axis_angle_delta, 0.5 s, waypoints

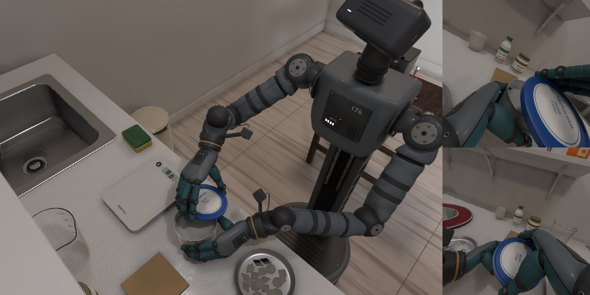R 536 -114 117, 22 42 -88, 96 6 27, 96, tips 16 -16 121, 22 112 122, 3 110 124, -13 108 121, -28 105 102. L 578 -108 41, 25 -89 -38, -96 -27 0, 96, tips 14 8 123, 21 -106 123, 4 -102 126, -13 -100 122, -28 -99 105. Camera 825 220 822, -48 -47 -74, -70 71 0

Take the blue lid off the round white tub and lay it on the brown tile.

right position: 0.0 0.0 1.0; rotation: -0.30 0.68 0.67 0.1; thumb: -0.3 1.3 0.3; index: -0.1 -1.4 0.5; middle: 0.1 -0.8 0.1; ring: 0.1 -0.8 0.2; little: 0.0 0.1 -0.1
left position: 0.0 0.0 0.0; rotation: -0.76 0.65 -0.09 0.3; gripper: 8.2; thumb: -0.1 -3.8 0.0; index: -0.1 2.4 0.4; middle: -0.1 2.0 0.0; ring: 0.1 1.0 0.1; little: 0.0 0.0 0.0
